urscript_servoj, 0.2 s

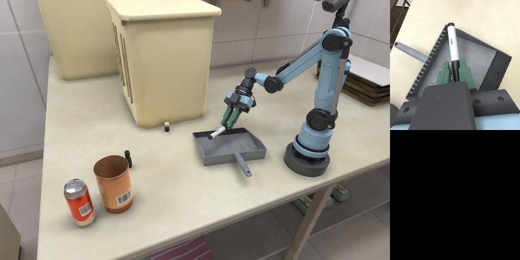R joints 23 9 142 45 95 -89, 315 28 109, 20 68 -71, 94 -35 -7, 19. Camera 148 846 664, 28 -76 -58, -93 -37 4
servoj([0.4040, 0.1629, 2.4737, 0.7793, 1.6512, -1.5585])
rq_move(203)

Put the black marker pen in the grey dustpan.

servoj([0.4589, 0.3072, 2.6016, 0.7526, 1.7550, -1.6677])
rq_move(215)
